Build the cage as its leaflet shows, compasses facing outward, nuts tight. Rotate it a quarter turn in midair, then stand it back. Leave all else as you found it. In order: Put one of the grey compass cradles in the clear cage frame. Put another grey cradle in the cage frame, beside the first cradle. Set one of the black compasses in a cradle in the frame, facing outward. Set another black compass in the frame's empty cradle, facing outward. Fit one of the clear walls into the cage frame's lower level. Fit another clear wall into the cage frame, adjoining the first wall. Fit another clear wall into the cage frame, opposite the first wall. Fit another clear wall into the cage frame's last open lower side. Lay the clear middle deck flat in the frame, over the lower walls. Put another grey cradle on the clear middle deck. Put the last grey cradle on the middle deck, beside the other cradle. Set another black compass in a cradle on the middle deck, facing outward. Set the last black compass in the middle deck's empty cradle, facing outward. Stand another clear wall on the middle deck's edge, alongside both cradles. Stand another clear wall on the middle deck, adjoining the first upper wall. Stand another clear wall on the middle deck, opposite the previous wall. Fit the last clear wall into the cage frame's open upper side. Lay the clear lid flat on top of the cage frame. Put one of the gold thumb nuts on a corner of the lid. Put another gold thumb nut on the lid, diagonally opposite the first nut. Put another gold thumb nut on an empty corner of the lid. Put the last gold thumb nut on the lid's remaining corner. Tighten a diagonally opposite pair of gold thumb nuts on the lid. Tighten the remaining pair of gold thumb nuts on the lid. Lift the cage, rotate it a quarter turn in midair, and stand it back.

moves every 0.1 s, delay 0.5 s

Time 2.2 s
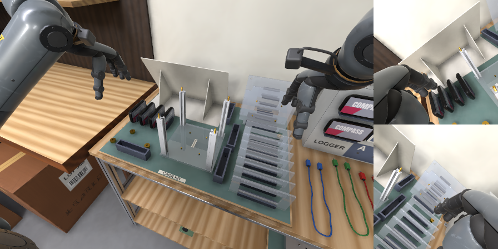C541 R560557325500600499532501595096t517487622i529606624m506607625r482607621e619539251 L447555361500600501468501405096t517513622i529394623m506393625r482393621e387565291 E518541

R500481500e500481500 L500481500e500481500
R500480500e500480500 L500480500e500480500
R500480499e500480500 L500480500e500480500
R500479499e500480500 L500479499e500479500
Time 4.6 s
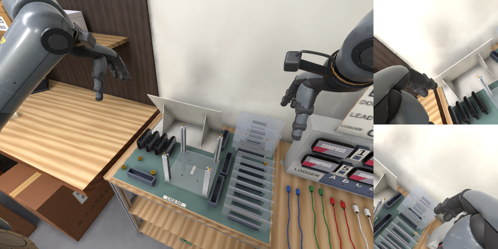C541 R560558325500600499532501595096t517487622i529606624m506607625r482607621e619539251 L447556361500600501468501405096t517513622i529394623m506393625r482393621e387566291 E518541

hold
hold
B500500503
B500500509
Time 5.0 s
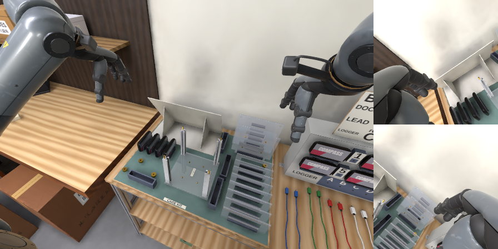C541 R560560325500600499532501595096t517487622i529606623m506607625r482607621e619540251 L447557361500600501468501405096t517513622i529394623m506393625r482393621e387567290 E518541

B500500517
B500500526
B500500534
L498500499 B499500541
R498499500 B499500547
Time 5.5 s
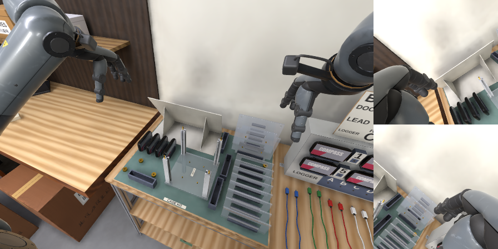C541 R560560325500600499532501595096t517487622i529606624m506607625r482607621e619540250 L447557361500600501468501405096t517513622i529394623m506393625r482393621e387567291 E518541

B500500553
L499499499 B500500559
B499500564
B499500570
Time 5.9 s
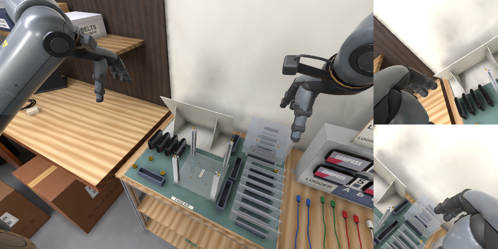C541 R560560325500600499532501595096t517487622i529606624m506607625r482607621e619540249 L447557361500600501468501405096t517513622i529394623m506393625r482393621e388567292 E518541

B500500574
R498499500 B500500578
B499500581
L499500500 B499500583
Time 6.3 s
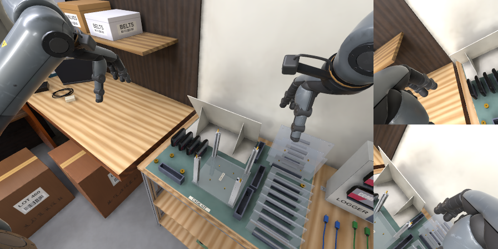C541 R559559325500600499532501595096t517487622i529606623m506607625r482607621e620540248 L446557361500600501468501405096t517513622i529394623m506393625r482393621e389567293 E518541

B499500583
B499500583
L500499498 B499500583
R500500499 B500500582
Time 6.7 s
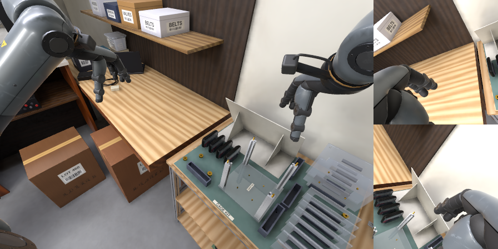C541 R559559325500600499532501595096t517487622i529606623m506607625r482607621e620540247 L446557361500600501468501405096t517513622i529394623m506393625r482393621e390567293 E518541

R500500499 B500500581
B499500578
B499500575
B499500570
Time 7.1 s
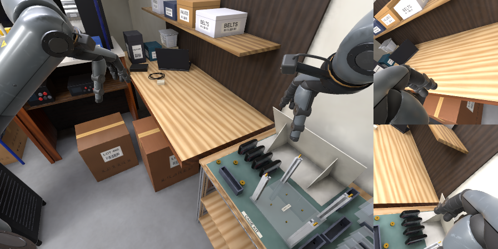C541 R559559325500600499532501595096t517487622i529606623m506607625r482607621e620540247 L446557361500600501468501405096t517513622i529394623m506393625r482393621e390567293 E518541

L501499499 B500500566
B500500560
B499500553
R502500500 B499500547
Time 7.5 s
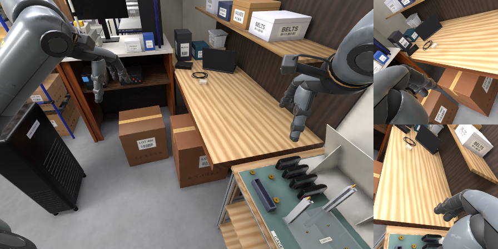C541 R559560325500600499532501595096t517487622i529606623m506607625r482607621e620540247 L446557360500600501468500405096t517513622i529394623m506393625r482393621e389567292 E518541

B500500540
L501499499 B500500533
R501500499 L502500500 B500500525
B500500517
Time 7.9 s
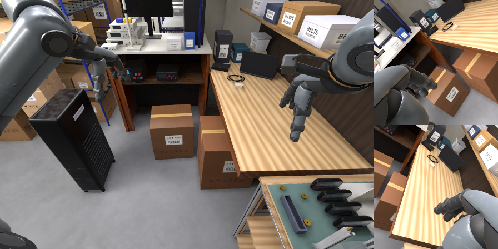C541 R559559325501600499532501595096t517487622i529606623m506607625r482607621e620540249 L446557361500600501468501405096t517513622i529394623m506393625r482393621e389567292 E518541

R502500499 L502500500 B500500509
B502500501
B512500490
B525499478
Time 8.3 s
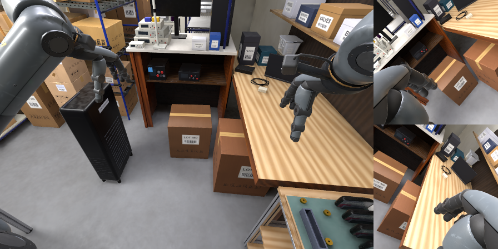C541 R559559325501600499532501595096t517487622i529606623m506607625r482607621e619540250 L446557361500600501468501405096t517513622i529394623m506393625r482393621e388567291 E518541

L504502506 B538499466
R506504509 B548498460
B554498456
B555498454
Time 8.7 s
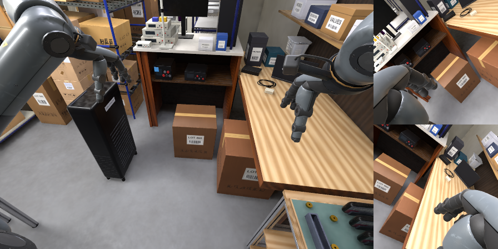C540 R560559325501600499532500595096t517487622i529606623m506607625r482607621e619540251 L447557361500600501468501405096t517513622i529394623m506393625r482393621e387567290 E518541

B553498457
B546498462
B536499470
B524499482
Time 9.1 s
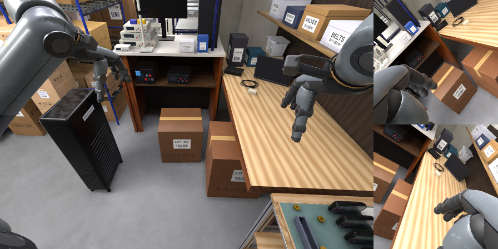C541 R560559325501600499532500595096t517487622i529606623m506607625r482607621e618540250 L447557361500600501468501405096t517513622i529394623m506393625r482393621e386567286 E518541

R496498497 L496498496 B510500493
R495498496 L495498495 B502500496
B500500490
B501500478
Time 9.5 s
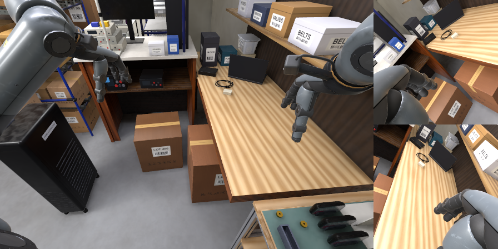C541 R560560324500600499532501595096t517487622i529606623m506607625r482607621e618540249 L447557361500600500468500405096t517513622i529394623m506393625r482393621e385567286 E518541

R503500500 L503500500 B502500467
B504499458
R506502503 L506501504 B505499452
B505499446
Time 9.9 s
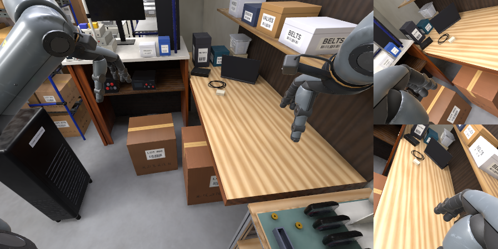C541 R559560325500600499532501595096t517487622i529606623m506607625r482607621e619540250 L447557361500600500468500405096t517513622i529394623m506393625r482393621e387567289 E518541

B505499440
B505499434
L500498498 B506499429
L502499500 B506499425
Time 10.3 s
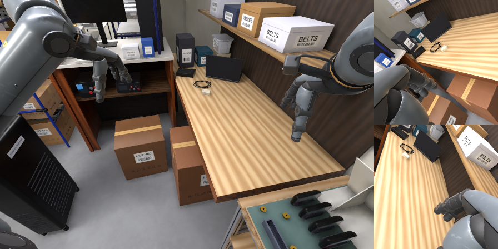C541 R560559325501600499532501595096t517487622i529606623m506607625r482607621e618540253 L447557361500600501468501405096t517513622i529394623m506393625r482393621e386567288 E518541

B506499422
R502501501 B507499420
B507499419
B507499418
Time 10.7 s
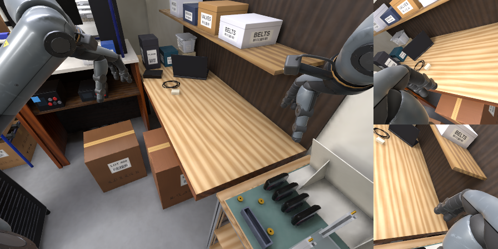C541 R560559325501600499532501595096t517487622i529606623m506607625r482607621e619540254 L447557361500600501468501405096t517513622i529394623m506393625r482393621e386567287 E518541

L500499498 B507499420
B507499421
B506499425
B506499428
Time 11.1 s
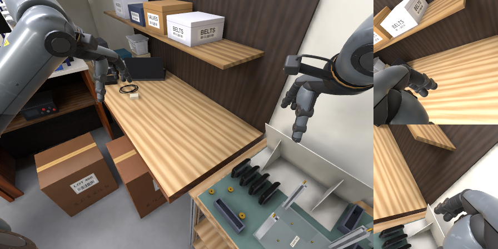C541 R560560324500600499532501595096t517487622i529606623m506607625r482607621e618540253 L447557361500600500468500405096t517513622i529394623m506393625r482393621e385567286 E518541

B505499433
B505499438
B505499445
L499500499 B504499452
